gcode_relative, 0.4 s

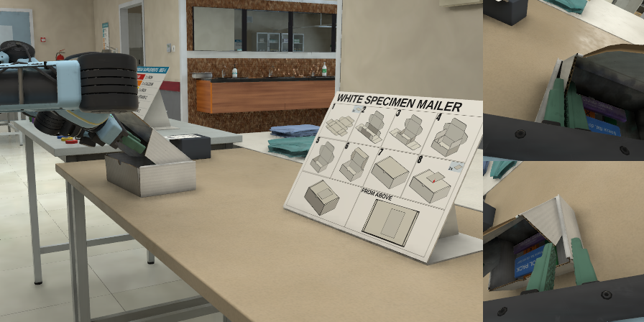R 524 -118 138, 81 20 -55, -3 -92 -38, 21. L 584 130 119, 94 4 -35, 8 -99 11, 2. Base. Camera 3 -1356 331, 54 82 -17, 83 -55 0

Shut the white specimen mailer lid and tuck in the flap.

T1 G91 G1 X-0.9 Y-12.3 Z4.9 A11.3 B8.7 C5.6 S21.2
T2 G91 G1 X0.0 Y0.0 Z0.0 A0.0 B0.0 C0.0 S1.9
